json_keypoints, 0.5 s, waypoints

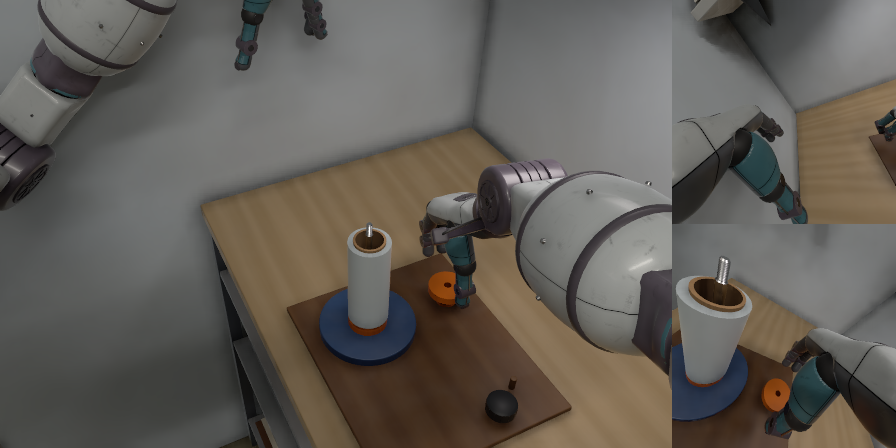R 785 28 77, 0 0 -100, 50 87 0, 90, tips 21 2 153, 30 112 155, 6 113 155. L 761 347 342, 0 0 -100, -100 0 0, 119, tips 21 13 152, 30 -130 154, 6 -130 154. Camera 193 -350 767, 52 54 -66, 71 -70 -2
{"right": {"points": [785.1, 28.3, 196.8, 757.2, -19.5, 76.9, 811.9, 76.3, 76.7], "thumb": [21.1, 2.3, 153.4], "index": [29.8, 112.5, 155.1], "middle": [5.9, 113.3, 154.7]}, "left": {"points": [761.2, 347.0, 461.7, 691.8, 346.9, 341.6, 830.8, 346.9, 341.7], "thumb": [21.3, 13.5, 151.9], "index": [30.0, -129.6, 153.6], "middle": [5.8, -130.1, 154.5]}}

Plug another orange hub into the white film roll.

{"right": {"points": [785.3, 28.2, 171.4, 759.6, -15.7, 51.5, 809.9, 72.1, 51.4], "thumb": [21.1, 7.2, 153.4], "index": [29.8, 109.5, 155.0], "middle": [6.0, 106.5, 154.8]}, "left": {"points": [761.7, 346.8, 461.0, 692.2, 346.8, 341.0, 831.2, 346.7, 341.0]}}
